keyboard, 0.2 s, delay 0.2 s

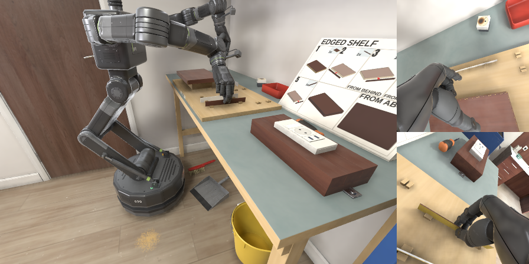R 111 253 727, 0 100 0, 28 0 -96, 0, tips 15 40 124, 25 52 126, 6 53 124, -9 40 59, -21 39 54. L 118 105 1081, -34 91 -25, -72 -42 -55, 66, tips 15 10 124, 15 -100 126, 6 -43 74, -10 -40 66, -21 -39 60. Base. Camera 1147, -1 49 87, 100 3 0

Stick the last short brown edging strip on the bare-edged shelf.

R> a1 r39 w6 i1 q8 little 0 1 -1 L> x28 thumb 0 -8 -10 index 0 9 -13
